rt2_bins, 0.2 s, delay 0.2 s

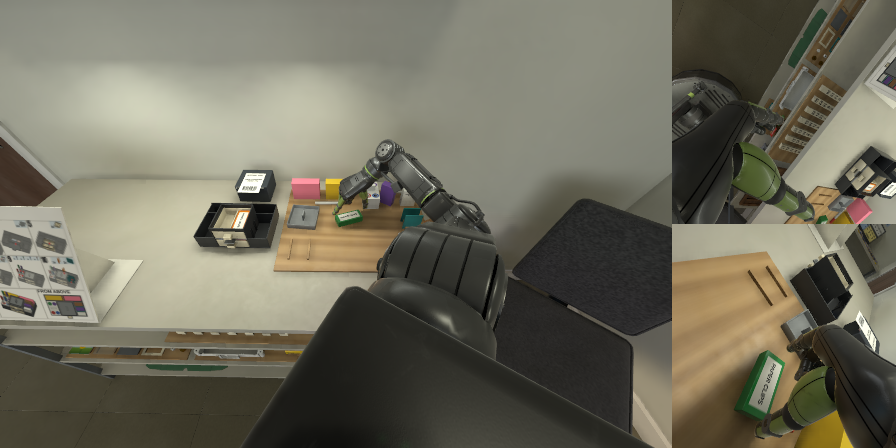R 332 -591 66, 11 -9 -99, 65 76 0, 65, tips 15 -7 124, 15 103 125, 6 43 74, -10 40 66, -21 39 59. L 427 190 206, 28 -93 -24, -11 -28 95, 96, tips 15 12 123, 21 -106 124, 4 -106 125, -13 -107 122, -28 -104 102. Base. Head -58 47. Camera 63 -69 621, 36 -58 -73, -85 -53 0

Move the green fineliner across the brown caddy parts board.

0 126 106 139 116 120 90 158 128 135 119 128 120 118 128 128 128 128 128 128 128 128 128 128 128 128 128 128 128 0 128 128 128 128 128 128 128 128 128 128 128 128 128 128 128 128 128 128 128 128
